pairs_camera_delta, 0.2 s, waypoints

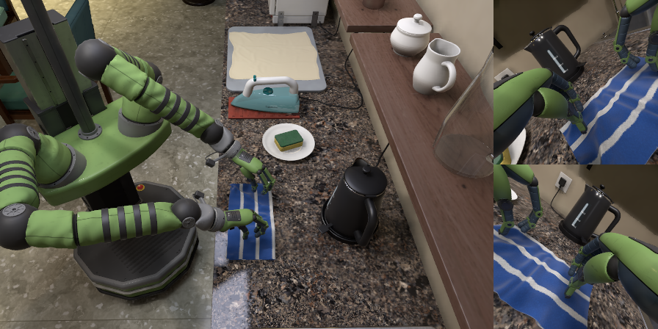R 10 209 1077, 30 58 76, 94 -33 -12, 22, tips 15 23 147, 23 60 144, 6 59 144. L 39 82 1189, 27 72 64, -87 -10 49, 22, tips 15 -22 147, 23 -59 143, 6 -60 143. Camera 991, 1 -65 -76

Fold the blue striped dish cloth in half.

R: position x=+0 y=+2 z=+1 grip=-1 thumb thumb_x=+0 thumb_y=+0 thumb_z=+0 index index_x=+0 index_y=+0 index_z=+0 middle middle_x=+0 middle_y=+0 middle_z=+0 | L: position x=+1 y=+1 z=+1 grip=+1 thumb thumb_x=+0 thumb_y=+0 thumb_z=+0 index index_x=+0 index_y=+0 index_z=+0 middle middle_x=+0 middle_y=+0 middle_z=+0
